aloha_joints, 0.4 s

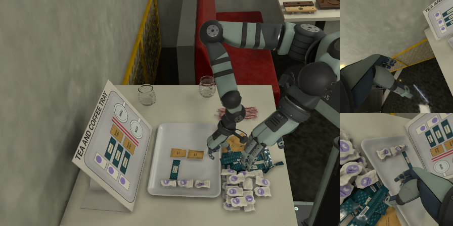R joints 102 37 37 125 48 39 6, 371 -224 56, -23 7 -97, 92 -30 -24, 34, tips 13 6 105, 13 69 105, 5 36 62, -8 34 56. L joints 163 21 48 113 52 -20 -3, 471 115 457, 0 0 -100, -100 0 0, 81, tips 13 10 103, 18 -89 104, 3 -89 105, -11 -90 102. Torso joints 839. Base. Camera 842 529 1065, -27 -70 -66, -91 42 -7
[2.841, 0.368, 0.837, 1.980, 0.914, -0.353, -0.058, 1.00, 0.013, 0.010, 0.103, 0.018, -0.089, 0.104, 0.003, -0.089, 0.105, -0.011, -0.090, 0.102, 1.777, 0.645, 0.640, 2.185, 0.838, 0.681, 0.102, 0.43, 0.013, 0.006, 0.105, 0.013, 0.069, 0.105, 0.005, 0.036, 0.062, -0.008, 0.034, 0.056, 0.839, 0.000, 0.000, 0.000]

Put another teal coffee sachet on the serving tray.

[2.841, 0.367, 0.837, 1.981, 0.915, -0.353, -0.057, 1.00, 0.013, 0.010, 0.103, 0.018, -0.089, 0.104, 0.003, -0.089, 0.105, -0.011, -0.090, 0.102, 1.731, 0.647, 0.642, 2.151, 0.806, 0.701, 0.066, 0.24, 0.013, 0.013, 0.104, 0.013, 0.059, 0.105, 0.005, 0.036, 0.062, -0.008, 0.034, 0.055, 0.839, 0.000, 0.000, 0.000]
